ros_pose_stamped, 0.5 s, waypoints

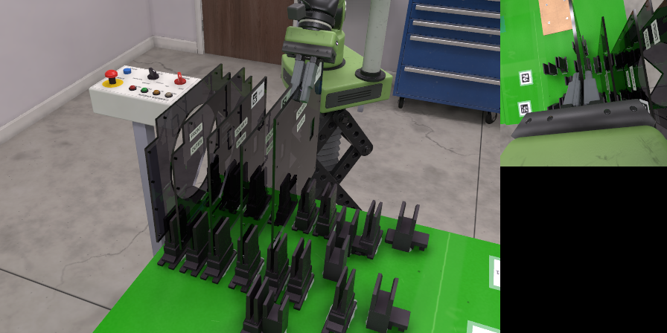R 376 529 404, 40 41 -82, 71 -71 0, 9. Camera 790 1294 832, -31 -76 -57, -93 38 0
pose: {position: {x: 0.3763, y: 0.5295, z: 0.4040}, orientation: {x: -0.881, y: -0.365, z: -0.277, w: 0.117}}
gripper: {position: 0.0093}

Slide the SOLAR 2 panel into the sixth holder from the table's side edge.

pose: {position: {x: 0.3424, y: 0.5629, z: 0.4120}, orientation: {x: -0.878, y: -0.366, z: -0.285, w: 0.116}}
gripper: {position: 0.0000}
